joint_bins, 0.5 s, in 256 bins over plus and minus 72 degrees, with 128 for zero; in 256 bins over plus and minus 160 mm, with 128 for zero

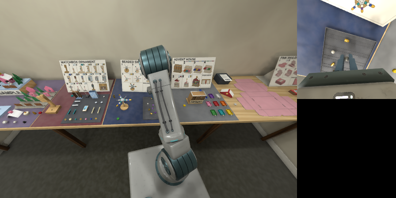R joints -14 37 -23 105 20 42 -30, 561 -33 77, 0 -1 -100, 18 -98 1, 14. Torso joints 505. Base. Camera 1 134 712, 65 -14 -75, -21 -98 0

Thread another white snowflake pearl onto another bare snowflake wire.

103 140 117 103 137 147 191 26 128 128 128 128
